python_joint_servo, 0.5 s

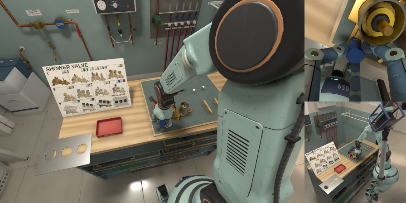R joints -6 14 129 -1 30 103, 347 39 73, -1 0 -100, -10 -99 0, 24, tips 0 -20 146, 19 8 146, -17 10 146. Torso joints 285. Base. Head -17 52. Camera 45 188 669, 59 -18 -78, -30 -96 0
arm.servo_j([-0.107, 0.244, 2.257, -0.023, 0.526, 1.801])
arm.gripper.move(0.024)
arm.move_thumb(0.000, -0.020, 0.146)
arm.move_index(0.019, 0.008, 0.146)
arm.move_middle(-0.017, 0.010, 0.146)
torso.move(0.285)
base.move(0.000, 0.000, 0.000)
head.move(-0.299, 0.901)

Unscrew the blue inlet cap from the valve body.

arm.servo_j([-0.108, 0.240, 2.259, -0.025, 0.526, 1.796])
arm.gripper.move(0.037)
arm.move_thumb(0.000, -0.028, 0.146)
arm.move_index(0.023, 0.014, 0.146)
arm.move_middle(-0.025, 0.012, 0.147)
